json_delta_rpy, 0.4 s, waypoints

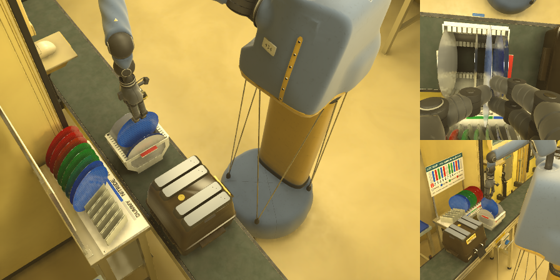R 568 -359 322, 2 8 -100, 18 98 8, 0, tips 0 -9 176, 15 9 177, -15 8 177. Base. Camera 1188 581 1811, -41 -36 -84, -68 73 2

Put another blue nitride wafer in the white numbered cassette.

{"arm": {"position": {"x": 1.2, "y": 0.7, "z": -36.3}, "rotation": {"roll": 0.0, "pitch": -0.1, "yaw": 0.0}, "thumb": {"thumb_x": 0.0, "thumb_y": 15.8, "thumb_z": -7.9}, "index": {"index_x": 0.0, "index_y": -12.9, "index_z": -5.9}, "middle": {"middle_x": 0.0, "middle_y": -11.9, "middle_z": -5.6}}}
